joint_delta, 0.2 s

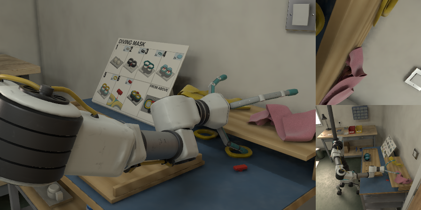R joints 64 71 -79 90 -41 -27 124, 810 -446 136, 99 -4 -10, 10 0 99, 175, tips 0 -124 183, 108 62 182, -107 62 182. Torso joints 260. Base. Camera 89 -921 380, 60 75 -28, 78 -63 1

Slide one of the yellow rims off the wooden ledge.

R497503504495498502503500t500500500i500500500m499500499 B500500500
